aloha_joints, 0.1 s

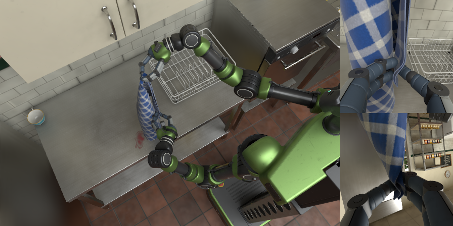R joints -39 77 57 38 -66 -124, 551 416 1451, -42 87 -26, -90 -42 7, 0, tips 0 -5 146, 12 3 146, -12 6 148. L joints 54 15 132 94 -110 67, 491 405 1187, 94 -15 -32, -16 -99 0, 1, tips 0 10 146, 12 -6 148, -12 -9 147. Torso joints 608. Camera 12 596 2360, 36 -19 -91, -51 -86 -3
[0.936, 0.259, 2.295, 1.635, -1.914, 1.174, 0.01, 0.000, 0.010, 0.146, 0.012, -0.006, 0.148, -0.012, -0.009, 0.147, -0.689, 1.345, 1.000, 0.658, -1.157, -2.158, 0.00, 0.000, -0.005, 0.146, 0.012, 0.003, 0.146, -0.012, 0.006, 0.148, 0.608]

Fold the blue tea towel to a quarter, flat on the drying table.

[0.936, 0.259, 2.295, 1.635, -1.914, 1.174, 0.00, 0.000, 0.008, 0.145, 0.012, -0.001, 0.146, -0.012, -0.005, 0.147, -0.689, 1.345, 1.001, 0.659, -1.156, -2.160, 0.00, 0.000, 0.018, 0.133, 0.012, -0.012, 0.139, -0.012, -0.014, 0.138, 0.608]
